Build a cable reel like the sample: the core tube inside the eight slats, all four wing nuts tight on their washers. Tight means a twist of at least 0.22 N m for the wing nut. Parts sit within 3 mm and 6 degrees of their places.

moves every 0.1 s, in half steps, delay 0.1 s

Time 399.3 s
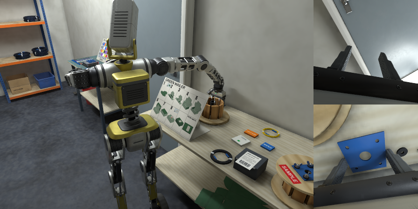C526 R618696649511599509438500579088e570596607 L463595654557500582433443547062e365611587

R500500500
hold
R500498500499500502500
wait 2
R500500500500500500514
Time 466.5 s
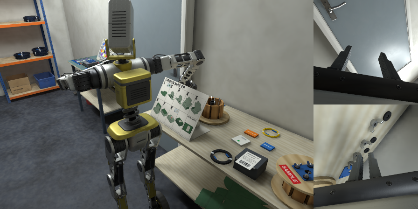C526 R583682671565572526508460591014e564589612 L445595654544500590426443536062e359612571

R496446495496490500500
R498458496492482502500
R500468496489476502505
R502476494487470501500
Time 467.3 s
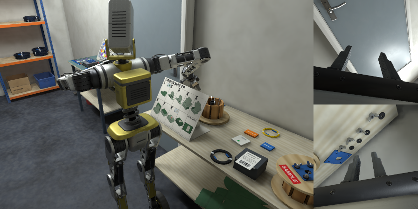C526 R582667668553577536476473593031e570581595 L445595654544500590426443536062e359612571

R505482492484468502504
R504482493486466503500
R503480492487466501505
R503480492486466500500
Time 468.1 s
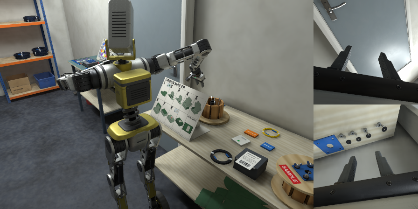C526 R584659664531586540434489575048e568567586 L445595654544500590426443536062e359612572

R504480491484466502504
R504482491484466502500
R504480491487466501504
R507480490487466501500
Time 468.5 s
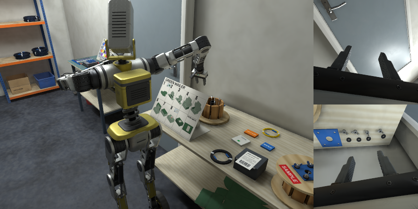C526 R584654663521591537418496557056e566562585 L445595654544500590426443536062e359612572

R504482491484466502503
R503484492487470501500
R503486492490474501500
R502490494492480502500
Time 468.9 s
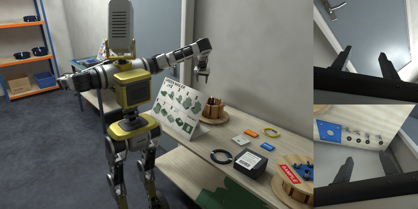C526 R585651661512594532407499537059e567564581 L445595654544500590426443536062e359612572

R502494497494488501500
R500498500497494501500
R500498500498498499504
R500500500
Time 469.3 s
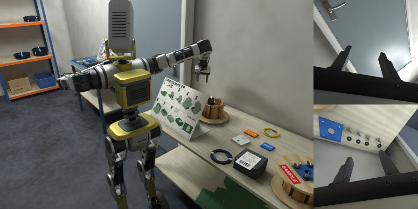C526 R586649660508595529404499529059e568566580 L445595654544500590426443536062e359612572

R500500500500500500497
hold
hold
B500500499
B500500492
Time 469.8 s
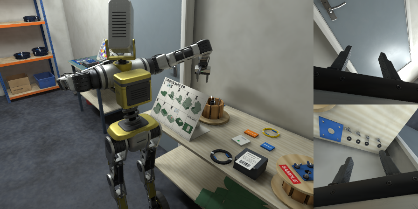C526 R586649660508595529404500529060e568566580 L445595654544500590426443536062e359612572

B500500478
R501502498 L503500499 B500500461
R504502498 B500500447
R504500498 B500500437
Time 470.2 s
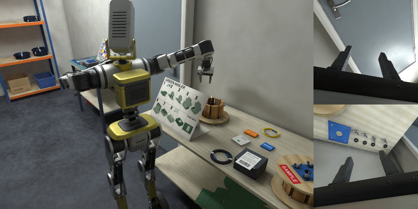C526 R593649652510595529406500535060e570566573 L452595654549500587429443540062e361612578

R502500497500502500500 L502500501 B500500432
B500500430
B500500432
B500500438
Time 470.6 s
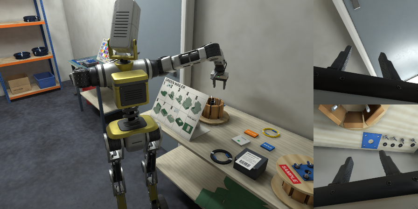C526 R613649623516595526415500553060e575566550 L476595653565500576438443554062e371612596

B500500448
R499500502 B500500462
R498500503 B500500478
L497500501
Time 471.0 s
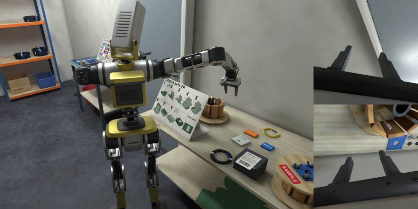C526 R624649597520595523425500566060e575566532 L494595649577500564447443563062e382612609

R498498503500498500500
L497500501
R502500501
hold
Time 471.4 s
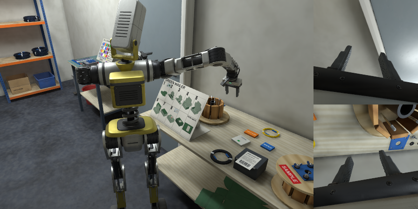C526 R625649596520595523425499566060e575566530 L495595649577500563448443563062e382612610

hold
hold
R499500497500496500505
R500502496500490500507
R499504490497484501500
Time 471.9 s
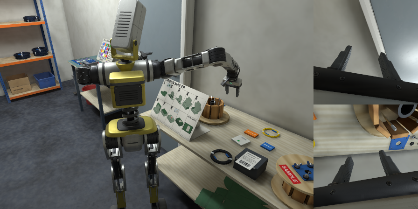C526 R625649596520595524424499565061e575566530 L495595649577500563448443563062e382612610

R500506486497476501506
R500508481496470502500
R500508478496466502506
R497508479494464501500
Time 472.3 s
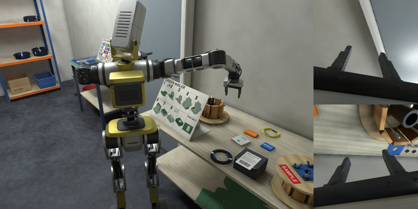C526 R625650593515596525415500552073e575569528 L495595649577500563448443563062e382612610

R497508479496462500507
R498508477496462500500
R499508476496464502506
R501508477494464501500
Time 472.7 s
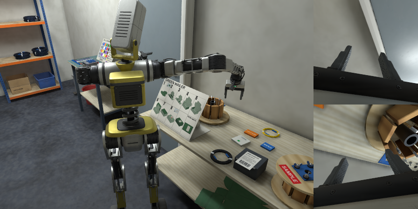C526 R624652588508597525404501526086e575573525 L495595649577500563448443563062e382612610

R500510478494462501506
R497512479494462501500
R497514479497464501500
R496522481497464501500
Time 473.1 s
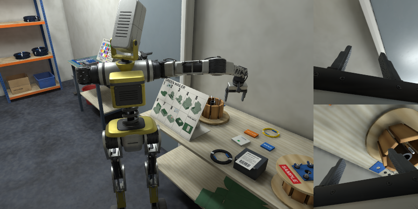C526 R624654583500598522400500499098e575577524 L495595649577500563448443563062e382612610

R496530483497464501500
R494540487498462499500
R494546487500464500505
R493548488500464500500
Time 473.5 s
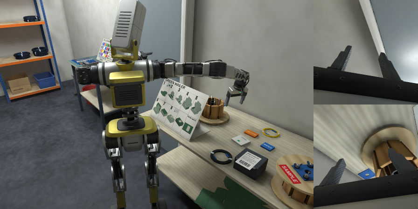C526 R623661579494598520404500472098e576581524 L495595649577500563448443563062e382612610

R495548490500464500497
R493550493500466500500
R492552495500470500500
R492558497498476499500
